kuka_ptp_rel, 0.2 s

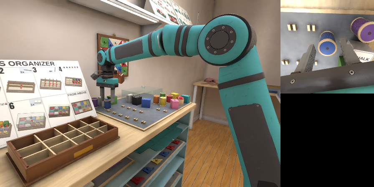R joints 27 18 82 0 80 70, 753 -351 913, 0 0 -100, 99 -11 0, 52. Camera 365 355 1136, 27 -94 -22, -96 -28 4

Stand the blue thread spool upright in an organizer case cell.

PTP_REL {A1 0.00, A2 0.02, A3 0.03, A4 0.00, A5 -0.05, A6 0.00}
